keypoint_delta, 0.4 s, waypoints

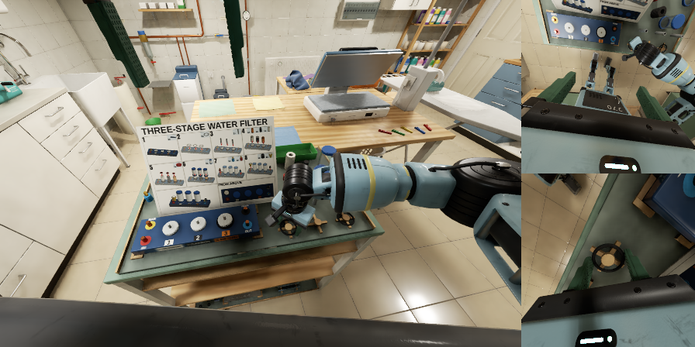R 89 512 274, 0 100 0, -82 0 58, 56. L -87 59 235, 8 100 -5, 100 -7 6, 110. Base. Head 3 45. Camera 1394, 0 71 71, 100 0 0

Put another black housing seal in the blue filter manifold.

R496485499492500505507500495 L500500500
